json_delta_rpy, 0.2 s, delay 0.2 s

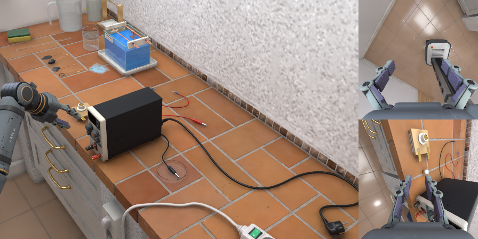R 563 -301 74, 57 -37 -73, 38 -67 63, 34. L 402 338 267, 0 0 -100, 0 -100 0, 106. Camera -479 -742 908, 80 7 -60, 13 -99 5

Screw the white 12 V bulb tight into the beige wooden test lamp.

{"right": {"position": {"x": 6.4, "y": -4.5, "z": -0.4}, "rotation": {"roll": 4.4, "pitch": -0.7, "yaw": -6.9}}}
